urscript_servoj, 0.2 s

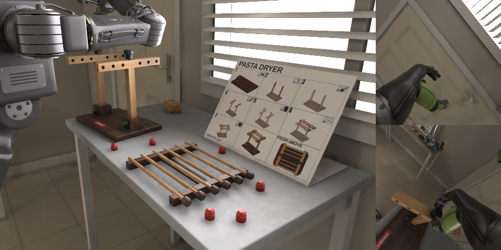R joints 90 3 -66 84 90 -77 -4, 422 148 294, 0 -1 -100, 10 99 -1, 33, tips 15 22 124, 24 71 125, 6 71 125, -10 43 56, -22 42 51. L joints 133 76 -99 113 70 -45 38, 523 304 498, 68 -15 -71, -70 16 -70, 64, tips 15 -9 125, 24 -87 125, 6 -87 125, -10 -40 66, -21 -39 60. Torso joints 470. Base. Camera -296 -926 401, 72 61 -33, 65 -76 0
servoj([1.5632, 0.0563, -1.1489, 1.4639, 1.5623, -1.3499, -0.0696]) # right
rq_move(166) # right
set_thumb([0.015, 0.022, 0.124]) # right
set_index([0.024, 0.071, 0.125]) # right
set_middle([0.006, 0.071, 0.125]) # right
set_ring([-0.010, 0.043, 0.056]) # right
set_little([-0.022, 0.042, 0.051]) # right
servoj([2.3277, 1.3266, -1.7257, 1.9774, 1.2286, -0.7795, 0.6709]) # left
rq_move(86) # left
set_thumb([0.015, -0.009, 0.125]) # left
set_index([0.024, -0.087, 0.125]) # left
set_middle([0.006, -0.087, 0.125]) # left
set_ring([-0.010, -0.040, 0.066]) # left
set_little([-0.021, -0.039, 0.060]) # left
set_torso([0.470])
set_base([0.000, 0.000, 0.0000])

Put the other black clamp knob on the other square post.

servoj([1.6035, 0.0563, -1.1267, 1.4734, 1.5698, -1.3732, -0.0374]) # right
rq_move(125) # right
set_thumb([0.015, 0.015, 0.124]) # right
set_index([0.024, 0.078, 0.125]) # right
set_middle([0.006, 0.079, 0.125]) # right
set_ring([-0.010, 0.040, 0.062]) # right
set_little([-0.022, 0.040, 0.055]) # right
servoj([2.3292, 1.3223, -1.7248, 1.9865, 1.2182, -0.7975, 0.6939]) # left
rq_move(126) # left
set_thumb([0.015, -0.015, 0.125]) # left
set_index([0.024, -0.079, 0.125]) # left
set_middle([0.006, -0.080, 0.125]) # left
set_base([0.000, 0.000, 0.0002])
